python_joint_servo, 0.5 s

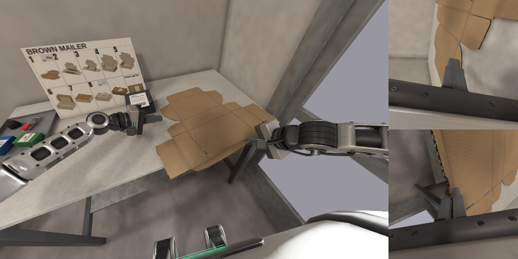R joints 52 92 -81 140 -143 41 -40, 361 -280 893, 58 20 -79, 75 26 61, 3. L joints 50 39 -65 86 114 -31 30, 543 46 906, 35 -86 -37, -14 35 -93, 0. Torso joints 411. Base. Head -12 48. Camera 117 -16 1282, 66 -14 -74, -21 -98 0
right.servo_j([0.899, 1.608, -1.412, 2.438, -2.489, 0.721, -0.691])
right.gripper.move(0.003)
left.servo_j([0.878, 0.688, -1.133, 1.494, 1.998, -0.548, 0.519])
left.gripper.move(0.000)
torso.move(0.411)
base.move(0.000, 0.000, 0.000)
head.move(-0.210, 0.836)

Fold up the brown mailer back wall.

right.servo_j([0.884, 1.613, -1.441, 2.452, -2.615, 0.700, -0.611])
right.gripper.move(0.000)
left.servo_j([0.884, 0.691, -1.135, 1.500, 1.994, -0.549, 0.530])
torso.move(0.408)
